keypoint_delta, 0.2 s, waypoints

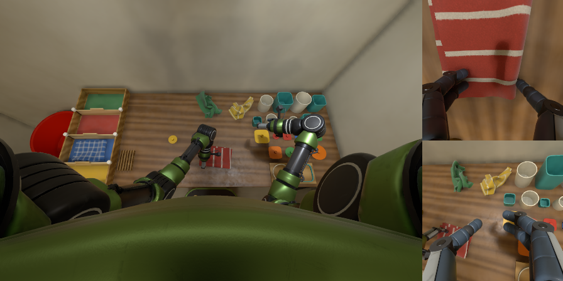R 259 734 373, -20 83 53, 97 10 20, 34, tips 0 -26 145, 12 25 147, -12 25 147. L -33 966 261, 0 100 3, -17 3 -98, 80, tips 0 49 145, 12 -48 147, -12 -48 147. Base. Head 0 69. Camera 986, 0 93 36, 100 0 0

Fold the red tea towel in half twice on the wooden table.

R500500500496500499504501501t500500500i500501500m500500500 L502488501498501505500500495t500500500i500500500m500500500 B500500500 E500500
